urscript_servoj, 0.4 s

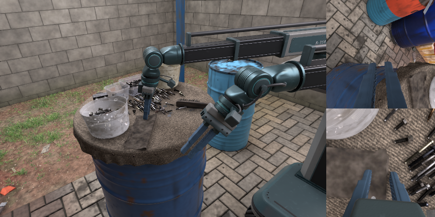R joints 23 172 172 -4 -80 21, 769 -491 17, 13 -13 -98, -69 -72 1, 29. L joints -24 144 147 0 -49 -110, 825 -173 70, 59 -27 -76, 52 -60 61, 13. Torso joints 643. Camera 1101 129 439, -48 -72 -50, -81 58 -5
servoj([0.3980, 0.172, 0.172, -0.0731, -1.3994, 0.3683]) # right
rq_move(163) # right
servoj([-0.4155, 0.144, 0.147, 0.0038, -0.8604, -1.9196]) # left
rq_move(215) # left
set_torso([0.643])

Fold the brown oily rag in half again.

servoj([0.3953, 0.168, 0.168, -0.0741, -1.3991, 0.3705]) # right
